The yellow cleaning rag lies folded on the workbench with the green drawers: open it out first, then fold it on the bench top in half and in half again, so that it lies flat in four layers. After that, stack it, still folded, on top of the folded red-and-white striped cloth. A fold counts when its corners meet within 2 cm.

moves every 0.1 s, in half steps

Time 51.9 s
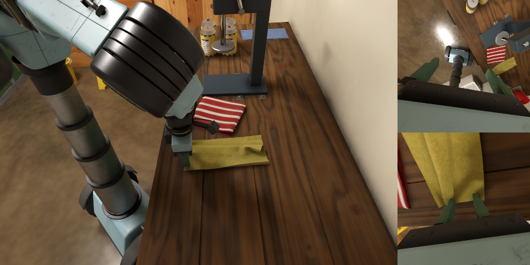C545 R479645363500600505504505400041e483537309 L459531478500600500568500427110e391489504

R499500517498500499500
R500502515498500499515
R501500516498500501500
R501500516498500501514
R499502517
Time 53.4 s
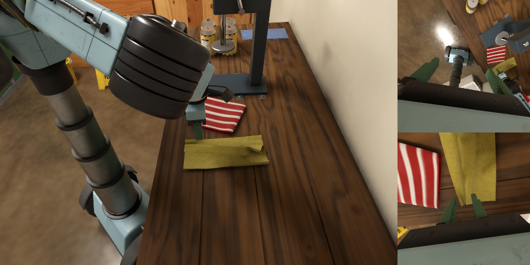C545 R490632374500600500504500400035e485539311 L459531478500600500568500427110e391489504

R558498477500500500494
R558498477
R555498476500500500494
R557498475
R555498476500500500497
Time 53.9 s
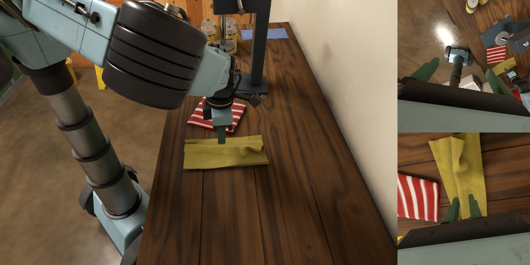C545 R506632368500600500504500400023e485535310 L459531478500600500568500427110e391489504

R546500480
R533500486
R517500493
hold
R500500500
R500500500
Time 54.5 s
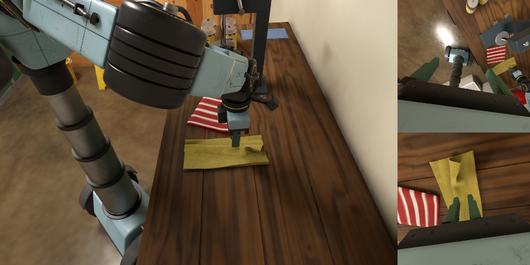C545 R514631365500600500504500400020e485536310 L459531478500600500568500427110e391489504

R504502499500500500497
R521510492502498499497
R537518485506496500500
R554528476511496501497
R561536474511496501496
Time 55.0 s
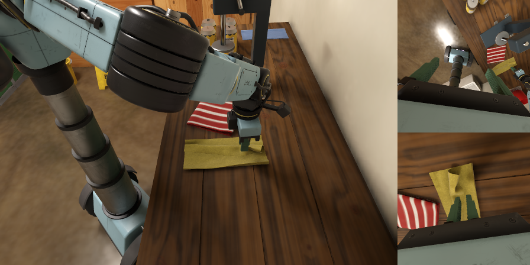C545 R522635362499600505506505400014e485538311 L459531478500600500568500427110e391489504

R546542480506496500500
R524544491504498499500
R507536496
R500522500500500500517
R498510509496500499500
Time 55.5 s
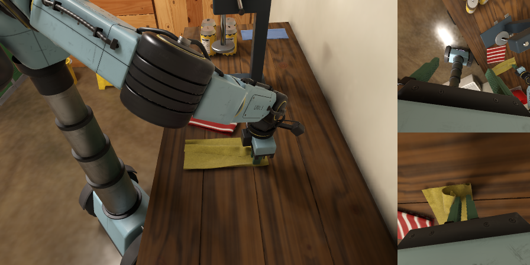C545 R529645359499600509508509401013e486546313 L459531478500600500568500427110e391489504

R500502515491500498533
R499500519
R500500521496500499540
R499500519496500499540
R499500519498500499540
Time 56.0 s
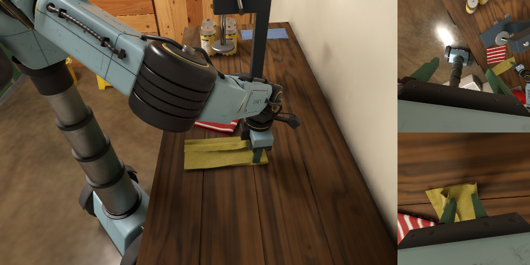C545 R528645364500600503508503400043e487550316 L459531478500600500568500427110e391489504

R499500519498500501536
R499502519498500501538
R499502519
R498498515
R498488509
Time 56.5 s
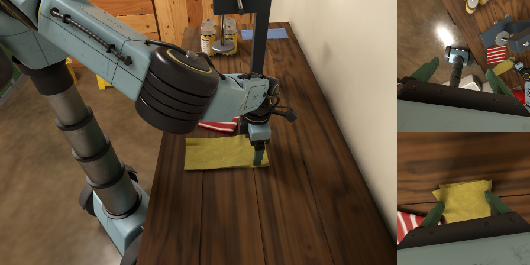C545 R528645369500600502508502400095e488553318 L459531478500600500568500427110e391489504

R499474502500500500490
R488462495500502500490
R476460488500504500460
R462468478498506501460
R454478471498506501460
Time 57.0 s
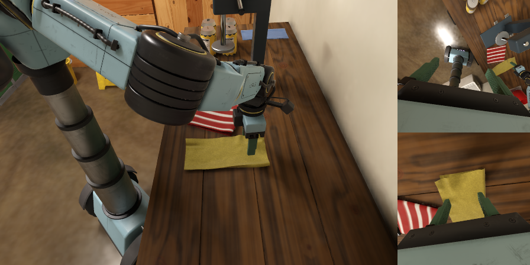C545 R523636366500600501505501400056e487544313 L459531478500600500568500427110e391489504

R460486476500506500463
R470490484498504501500
R485494492498502501500
R495498497
hold
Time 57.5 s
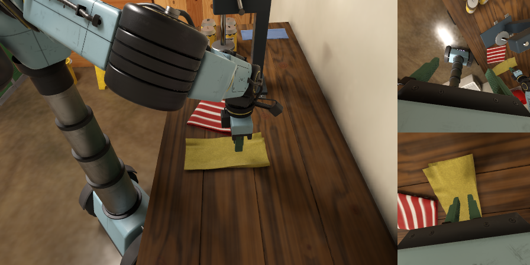C545 R516634362500600500502500400019e485536310 L459531478500600500568500427110e391489504

hold
R498502501500488500503
R497504503500474500510
R493504506500454500500
R490506507500440500507
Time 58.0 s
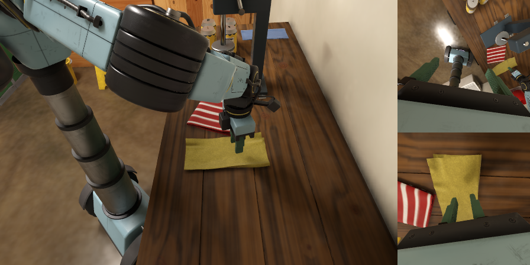C545 R515634363500600500528500404036e485537311 L459531478500600500568500427110e391489504

R488506508500434500500
R488506508500432500506
R490506507500430500500
R488506508500430500507
R488506508500432500500
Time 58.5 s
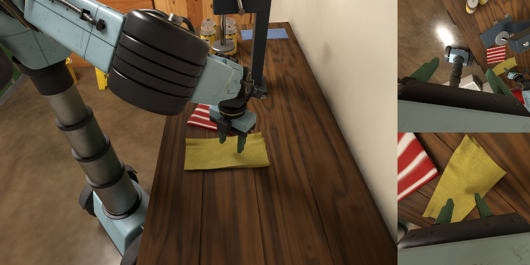C545 R511636365500600500581500441049e485538311 L459531478500600500568500427110e391489504

R488506508500432500507
R490506507500430500500
R489508505500432500504
R489514505498442501500
R491520507498454501500
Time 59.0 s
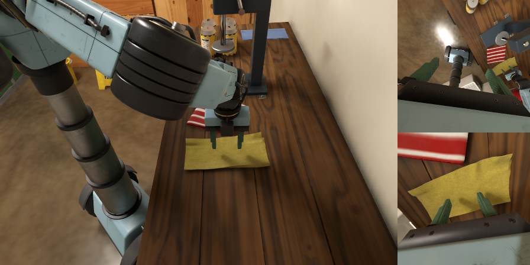C545 R508639367500600500600500498060e485541311 L459531478500600500568500427110e391489504

R495522504500472500500
R498520501500488500500
R500514500
hold
R500500500
hold
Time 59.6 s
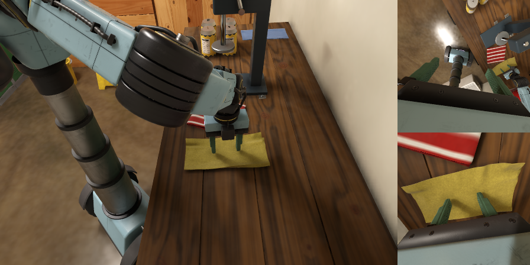C545 R508643367500600500600500507060e486544312 L459531478500600500568500427110e391489504

hold
R499508498502506499500
R499518498502510499500
R498516499500506500500
R498510499
